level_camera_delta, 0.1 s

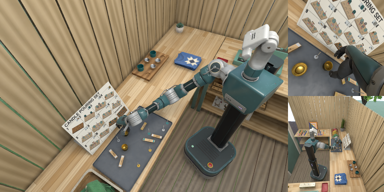R -208 1101 569, 1 100 -1, -85 1 52, 56, tips 15 11 125, 23 82 125, 6 82 125, -10 40 66, -22 39 59. Base. Camera 1187, -5 79 61, 100 6 0

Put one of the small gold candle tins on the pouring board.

R501535500500500500499t499500500i500500500m500500500r500500500l500500499 B500500500
